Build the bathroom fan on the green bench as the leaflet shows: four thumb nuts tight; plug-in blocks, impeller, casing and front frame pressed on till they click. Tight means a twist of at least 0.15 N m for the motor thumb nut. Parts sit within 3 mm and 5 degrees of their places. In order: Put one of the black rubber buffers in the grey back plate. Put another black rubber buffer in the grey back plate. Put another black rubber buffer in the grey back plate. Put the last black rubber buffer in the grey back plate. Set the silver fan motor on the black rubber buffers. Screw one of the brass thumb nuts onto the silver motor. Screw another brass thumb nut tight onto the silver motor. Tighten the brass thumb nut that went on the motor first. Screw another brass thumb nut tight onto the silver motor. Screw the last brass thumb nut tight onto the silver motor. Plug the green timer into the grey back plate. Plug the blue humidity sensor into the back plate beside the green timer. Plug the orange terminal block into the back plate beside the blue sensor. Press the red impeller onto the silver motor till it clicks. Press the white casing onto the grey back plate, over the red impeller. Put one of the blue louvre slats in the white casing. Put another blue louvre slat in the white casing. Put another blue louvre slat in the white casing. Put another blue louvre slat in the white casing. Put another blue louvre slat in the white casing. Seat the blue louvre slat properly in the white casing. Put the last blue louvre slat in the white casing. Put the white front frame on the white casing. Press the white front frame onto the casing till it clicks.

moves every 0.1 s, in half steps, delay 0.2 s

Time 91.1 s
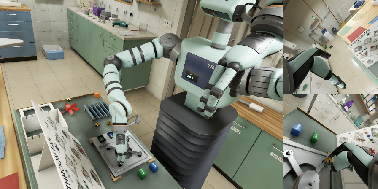C530 R495650376500600501503501400005t513528603i512555605m505537555e472586467 L533534315500600500576501565081t513510603i518411604m503410605e616525329

R500498504499608502500i501488497m500501498e546552459
R500498504501608503500t500513496i502482494
R498498504501606503500t501521492i504474489
R498498504501606503500t501523491i505473488
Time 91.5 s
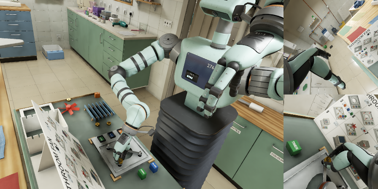C530 R495650376502600500430501428007t515527604i513555605m505538553e479598464 L533534316500600499576501565081t513510603i518411604m503410605e616525329

R499496506501590503500t500522491i504476490e574542445
R501496507500548504500t500522491i504479491
Rt499519493i503481493
R499498506501502503500t499518493i501482493
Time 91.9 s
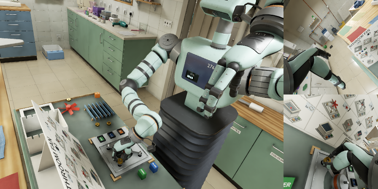C530 R495650376501600499401501489007t515526604i515553605m505538553e495608452 L533534315500600500576501565081t513510603i518411604m503410605e616525329

Rt499517494i501483493
Rt499515495i501485494
R500496504500500500500t499514495i502486495
R500496504
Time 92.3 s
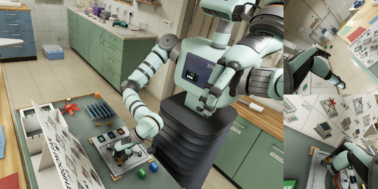C530 R495650376500600499400500491007t515526604i513553605m505538553e496609451 L533534315500600499576501565081t513510603i518411604m503410605e616525329

hold
hold
R501496503500500500500
hold
R500496504
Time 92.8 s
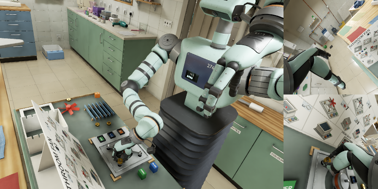C530 R495650376500600499400500491007t514526604i513554605m505538553e496609451 L533534316500600499576501565081t513510603i518411604m503410605e616525329

hold
R501496503
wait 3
R499498506500492500500t498513496i502486495
R500498509502478501500t499506498i501494498
R499498506502446501500t500499500i500501500
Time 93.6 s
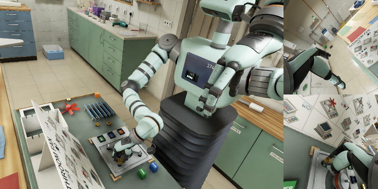C530 R495650376500600499400500491007t514526604i513554605m505538553e497609450 L533534316500600499576501565081t513510603i518411604m503410605e616525329

R499498506500412500500
R499496506500396500500t499498500i500501500e421444559
R500496504501394498500t499498500i500501500
R501498503501392498500t500497500i501501500
